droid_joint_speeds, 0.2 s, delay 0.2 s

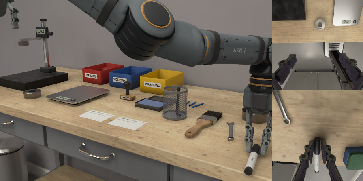R joints 25 43 48 36 -87 -32, 446 -582 25, -9 -1 -100, 10 -100 0, 19. L joints -13 126 122 115 -60 30, 403 337 286, 0 0 -100, 0 -100 0, 106. Torso joints 880. Camera -275 -721 354, 79 55 -27, 56 -83 -1

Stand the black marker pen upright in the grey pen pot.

[-0.25, 0.20, 0.81, 0.48, -0.12, 0.23, 0.91, -0.01, 0.02, -0.01, 0.02, 0.02, -0.01, 0.00, 0.000]
